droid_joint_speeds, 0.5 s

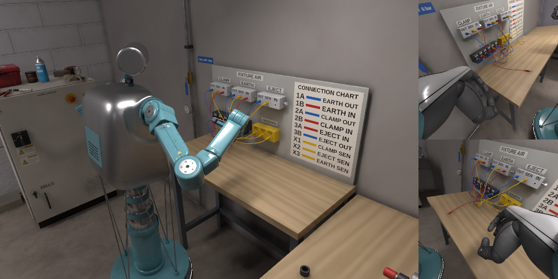R joints -27 59 50 127 103 -80 0, 312 -351 230, -18 39 -91, 91 42 0, 9, tips 18 30 106, 18 65 108, 6 43 74. L joints -29 58 53 127 104 -81 -1, 307 356 230, -17 -39 -91, -91 41 0, 8, tips 17 -31 106, 18 -63 108, 7 -44 74. Torso joints 316. Base. Camera -462 -1221 790, 56 72 -41, 77 -63 -6

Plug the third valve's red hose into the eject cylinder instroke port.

[0.23, -0.09, -0.32, -0.08, 0.00, 0.02, -0.10, 0.90, 0.000, 0.000, 0.000, 0.000, 0.000, 0.000, 0.000, 0.000, 0.000, 0.00, 0.00, 0.00, 0.00, 0.00, 0.00, 0.00, 0.92, 0.000, 0.000, 0.000, 0.000, 0.000, 0.000, 0.000, 0.000, 0.000, 0.000, 0.000, 0.000, 0.000]
